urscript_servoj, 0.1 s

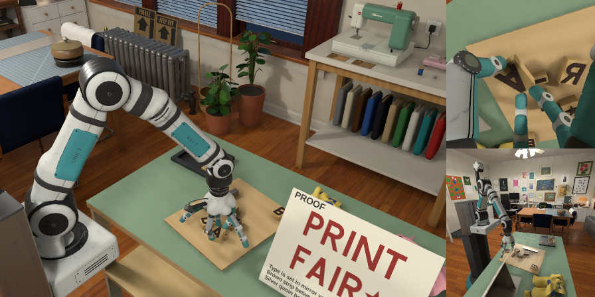R joints 28 23 119 0 38 -38, 464 -211 83, 0 0 -100, 98 19 0, 40, tips 0 -43 147, 112 -36 129, 11 17 150, -12 17 150, -110 -36 130. Torso joints 653. Base. Camera -299 -827 1044, 65 52 -56, 63 -78 1
servoj([0.4809, 0.4041, 2.0736, -0.0023, 0.6589, -0.6696])
rq_move(190)
set_thumb([0.000, -0.043, 0.147])
set_index([0.112, -0.036, 0.129])
set_middle([0.011, 0.017, 0.150])
set_ring([-0.012, 0.017, 0.150])
set_little([-0.110, -0.036, 0.130])
set_torso([0.653])
set_base([0.000, 0.000, 0.0000])

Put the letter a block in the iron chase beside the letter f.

servoj([0.3593, 0.4404, 2.0028, -0.0035, 0.6944, -0.5210])
rq_move(214)
set_thumb([0.000, -0.025, 0.141])
set_index([0.111, -0.036, 0.130])
set_middle([0.007, 0.004, 0.144])
set_ring([-0.008, 0.004, 0.144])
set_little([-0.112, -0.036, 0.129])
set_base([0.000, 0.000, 0.0001])
